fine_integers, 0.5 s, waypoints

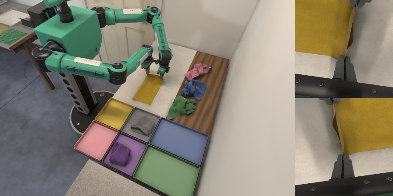R 475 219 53, 5 0 -100, 0 -100 0, 2. L 594 217 53, -6 0 -100, 0 100 0, 2. Base. Camera 894 -695 1013, -26 56 -79, 91 42 0
47453,21907,5338,-31371,23,-767,201,59408,21699,5302,-37,-30862,-46,226,0,0,0

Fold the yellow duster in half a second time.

47566,18309,8834,-31403,43,-1064,71,59469,18185,8543,-39,-30627,-12,224,-1,-6,-3
